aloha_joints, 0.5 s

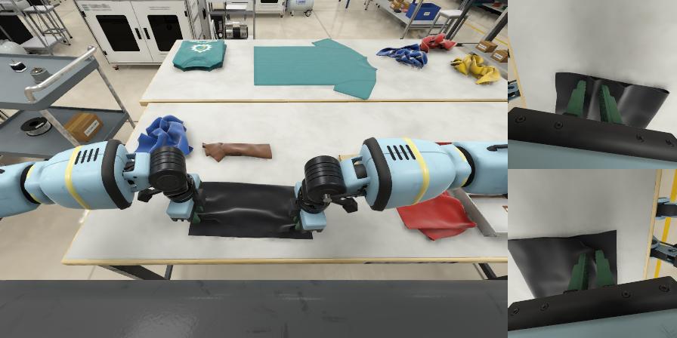R joints 103 36 -107 118 -107 71 172, 381 -124 839, 0 5 -100, -100 -7 -1, 13. L joints 92 43 -93 115 71 -79 -21, 407 162 836, -1 -6 -100, 100 -7 -1, 23. Torso joints 452. Base. Head 0 52. Camera 162 0 1359, 62 0 -79, 0 -100 0
[1.598, 0.746, -1.621, 2.002, 1.247, -1.374, -0.358, 0.21, 1.799, 0.628, -1.876, 2.068, -1.864, 1.241, 3.000, 0.12, 0.452, 0.000, 0.000, 0.000, 0.000, 0.908]

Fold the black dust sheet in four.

[1.598, 0.757, -1.619, 2.025, 1.245, -1.379, -0.346, 0.27, 1.793, 0.629, -1.878, 2.074, -1.872, 1.240, 3.007, 0.15, 0.452, 0.000, 0.000, 0.000, -0.001, 0.907]
